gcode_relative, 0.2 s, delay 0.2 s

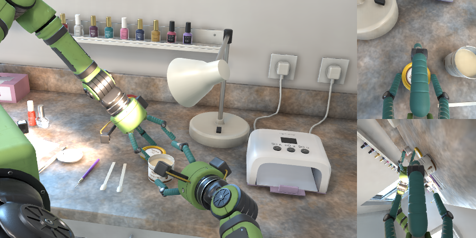R 479 96 79, 17 96 -21, -4 -21 -98, 92. L 546 261 26, 52 -43 -74, -27 -90 33, 83. Camera 31 -489 548, 55 71 -43, 80 -59 4

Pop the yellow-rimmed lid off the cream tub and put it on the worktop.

T1 G91 G1 X0.0 Y0.1 Z0.0
T2 G91 G1 X0.0 Y-0.5 Z0.0 A0.0 B0.0 C0.0 S95.1
